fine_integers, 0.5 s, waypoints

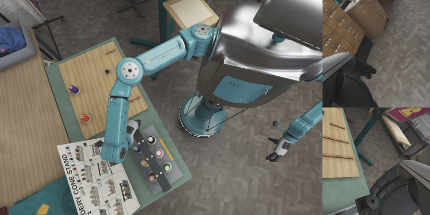R 437 -430 190, 0 0 -100, -100 9 0, 30, tips 15 24 124, 21 69 125, 4 70 125. L 295 325 -15, 0 0 -100, -100 0 0, 96, tips 15 12 123, 21 -106 124, 4 -106 125. Base. Camera 506 -249 928, -29 -11 -95, -28 96 -3
43685,-43024,18996,21183,-23171,-55,3000,1524,2444,12430,2128,6923,12545,446,6964,12523,29453,32487,-1452,22212,-22213,-1,9600,1517,1195,12311,2120,-10563,12425,410,-10616,12530,0,0,0

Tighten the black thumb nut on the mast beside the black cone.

43688,-43030,18996,21109,-23231,-31,1677,1524,3344,12430,2128,6023,12545,446,6064,12523,29444,32454,-1430,22214,-22215,0,9600,1517,1195,12311,2121,-10562,12425,410,-10615,12531,3,-2,1
